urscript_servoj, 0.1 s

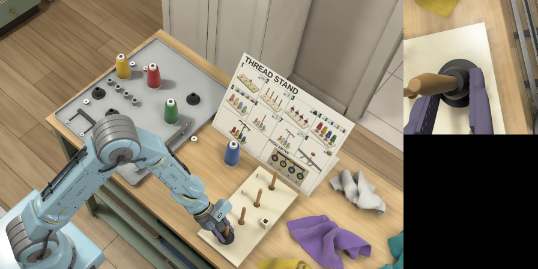R joints 21 38 -12 120 -104 37 -41, 437 -360 72, 0 -72 -70, -100 0 0, 30. Torso joints 529. Base. Camera -21 -639 1464, 42 34 -84, 66 -75 2
servoj([0.3642, 0.6660, -0.2171, 2.0917, -1.8082, 0.6377, -0.7082])
rq_move(148)
set_torso([0.529])
set_base([0.000, 0.000, 0.0000])

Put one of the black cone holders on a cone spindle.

servoj([0.3683, 0.7197, -0.2131, 2.0934, -1.8935, 0.6393, -0.6002])
rq_move(254)
